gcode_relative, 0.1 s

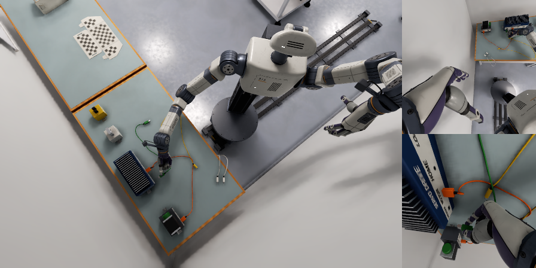R 668 -489 88, 98 15 -13, -14 8 -99, 3, tips 12 32 125, 16 56 127, 7 44 66, -10 42 58, -21 41 53. L 386 153 721, -48 -8 -87, -87 16 46, 96, tips 15 12 123, 21 -106 124, 4 -106 125, -13 -107 122, -28 -104 102. Base. Camera 730 -309 1450, -24 1 -97, -17 98 5

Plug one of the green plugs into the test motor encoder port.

T1 G91 G1 X0.0 Y0.0 Z0.0 A0.0 B0.0 C0.0 S0.0
